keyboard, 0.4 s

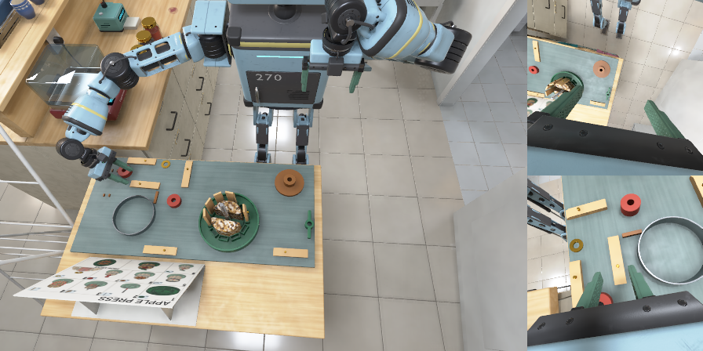R -559 968 506, 54 84 -6, -7 -3 -100, 46. L 141 572 545, 0 100 0, 100 0 -8, 110. Base. Camera 1051, -4 89 45, 100 4 0

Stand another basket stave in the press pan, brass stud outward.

R> a4 f5 w1 i1 e2 l2
